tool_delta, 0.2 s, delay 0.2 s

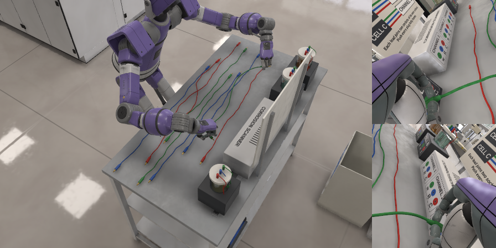R 65 1217 913, 20 98 -2, 86 -17 49, 0, tips 17 37 105, 19 57 108, 6 45 63, -10 42 56. L 366 1216 1352, 9 98 -17, 9 16 98, 0, tips 17 -37 105, 19 -56 108, 6 -45 63, -10 -42 56. Base. Camera 1331, -3 78 63, 100 3 0

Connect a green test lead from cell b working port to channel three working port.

R509558562490501461501t502519488i504480485m500500500r500500500 L499462562510501544500t504480487i504520485m500500500r500500500 B500500500
